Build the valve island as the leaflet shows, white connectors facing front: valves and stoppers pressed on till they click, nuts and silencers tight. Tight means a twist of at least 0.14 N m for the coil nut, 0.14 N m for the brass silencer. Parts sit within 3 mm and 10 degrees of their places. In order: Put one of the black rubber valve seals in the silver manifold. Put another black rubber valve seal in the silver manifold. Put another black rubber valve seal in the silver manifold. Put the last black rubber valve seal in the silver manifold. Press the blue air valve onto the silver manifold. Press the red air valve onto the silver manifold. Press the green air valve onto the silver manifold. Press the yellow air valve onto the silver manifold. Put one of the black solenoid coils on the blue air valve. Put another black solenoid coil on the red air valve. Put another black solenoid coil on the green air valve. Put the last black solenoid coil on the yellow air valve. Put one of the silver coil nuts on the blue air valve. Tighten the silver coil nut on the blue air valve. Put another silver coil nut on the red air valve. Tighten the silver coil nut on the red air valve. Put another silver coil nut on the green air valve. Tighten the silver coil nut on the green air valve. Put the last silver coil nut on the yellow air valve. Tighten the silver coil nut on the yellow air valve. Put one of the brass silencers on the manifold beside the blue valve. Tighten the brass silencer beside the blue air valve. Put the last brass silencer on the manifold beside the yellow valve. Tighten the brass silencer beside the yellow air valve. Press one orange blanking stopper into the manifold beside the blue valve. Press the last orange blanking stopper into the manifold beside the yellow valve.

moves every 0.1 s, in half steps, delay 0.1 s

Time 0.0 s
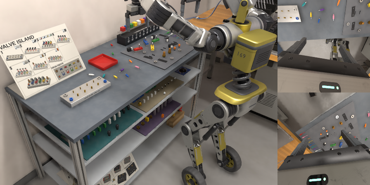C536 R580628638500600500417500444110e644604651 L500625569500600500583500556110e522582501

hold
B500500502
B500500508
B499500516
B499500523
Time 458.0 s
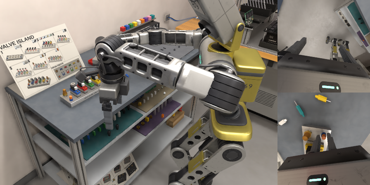C536 R454691544500600500594500466022e523634563 L484625394500600500515500599110e549581364

R500458500
R502428499
R508408499500498500500
R527408497500488500500
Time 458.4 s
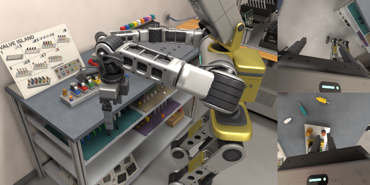C536 R454679544500600500594500466022e523628565 L484625394500600500515500599110e549581364

R551422493500478500540
R573444493500470500540
R583462490499466498540
R570474492499472498518e535484546
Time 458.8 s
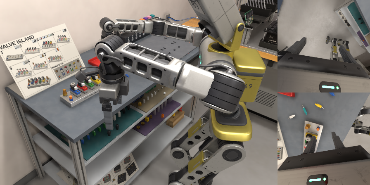C536 R465664543499600500598501481062e528624574 L484625394500600500515500599110e549581364

R549482492499480498500e528480529
R525492493499490498500e515486515
hold
R500500500
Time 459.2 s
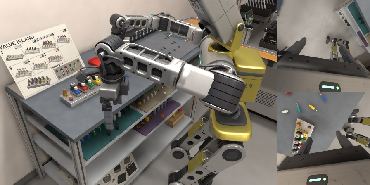C536 R476660542499600500600501496080e534621581 L484625394500600500515500599110e549581364

hold
hold
hold
hold
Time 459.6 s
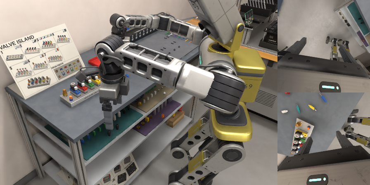C536 R476660542500600500600500496080e534621581 L484625394500600500515500599110e549581364

hold
hold
hold
hold
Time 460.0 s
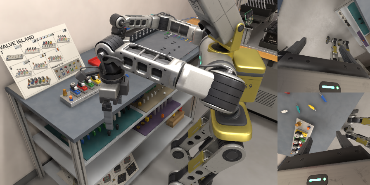C536 R476660542500600500600500496080e534621581 L484625394500600500515500599110e549581364

hold
hold
hold
hold
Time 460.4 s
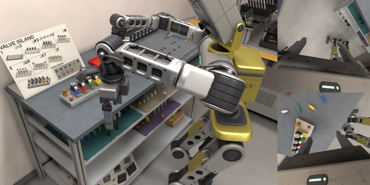C536 R476660542500600500600500496080e534621581 L484625394500600500515500599110e549581364

done
